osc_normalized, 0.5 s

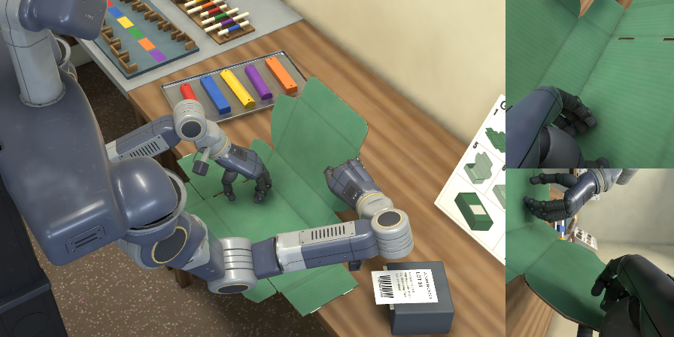R 561 -129 145, 69 51 -51, -42 86 29, 17, tips 17 24 106, 17 70 108, 6 44 74, -10 40 66, -22 39 60. L 412 62 19, -3 2 -100, -82 57 4, 40, tips 15 -19 125, 21 -74 126, 4 -75 126, -12 -75 122, -28 -77 109. Base. Camera -173 -942 1259, 37 61 -70, 84 -54 -3

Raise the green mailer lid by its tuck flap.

[-0.346, 0.000, 0.094, 0.002, -0.310, 0.144, 0.67, 0.000, 0.000, 0.000, 0.000, 0.000, 0.000, 0.000, 0.000, 0.000, 0.000, 0.000, 0.000, 0.000, 0.000, 0.000, -0.086, -0.037, -0.002, 0.003, -0.015, 0.385, 0.16, 0.000, 0.000, 0.000, 0.000, 0.000, 0.000, -0.003, 0.010, -0.007, 0.000, 0.000, 0.000, 0.000, 0.000, 0.000, 0.000, 0.000, 0.000]
